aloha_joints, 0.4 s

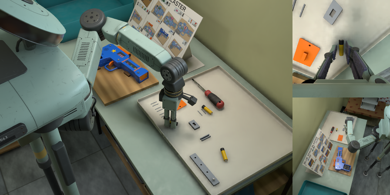R joints -50 107 83 133 72 84 -24, 547 -112 27, 0 0 -100, -86 -52 0, 26. Torso joints 554. Base. Camera -41 -734 1004, 43 56 -71, 78 -62 -3
[-0.874, 1.864, 1.440, 2.326, 1.264, 1.463, -0.426, 0.21, 0.554, 0.000, 0.000, 0.000]

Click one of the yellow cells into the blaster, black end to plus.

[-0.873, 1.863, 1.445, 2.327, 1.269, 1.460, -0.427, 0.00, 0.554, 0.000, 0.000, 0.000]
